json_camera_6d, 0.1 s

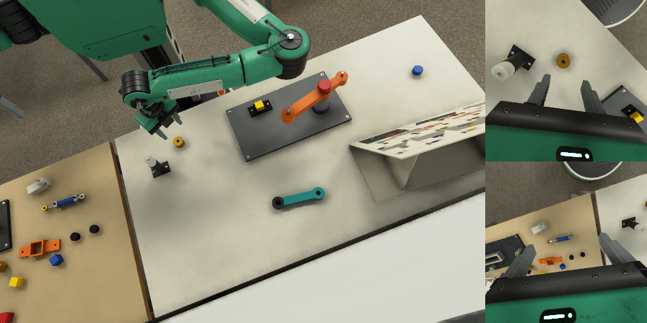R -612 -103 744, 14 33 93, 96 -26 -5, 110. L -216 -100 902, 15 34 93, 66 -74 16, 53. Camera 891, -14 -34 -93
{"right": {"position": [-0.612, -0.103, 0.744], "rotation": [-0.226, -0.906, 0.359, 0.964, -0.262, -0.053], "gripper": 0.110}, "left": {"position": [-0.216, -0.100, 0.902], "rotation": [-0.737, -0.588, 0.333, 0.659, -0.735, 0.161], "gripper": 0.053}}

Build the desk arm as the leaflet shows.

{"right": {"position": [-0.612, -0.103, 0.744], "rotation": [-0.226, -0.905, 0.359, 0.964, -0.261, -0.052], "gripper": 0.110}, "left": {"position": [-0.218, -0.090, 0.932], "rotation": [-0.737, -0.589, 0.332, 0.660, -0.733, 0.166], "gripper": 0.053}}
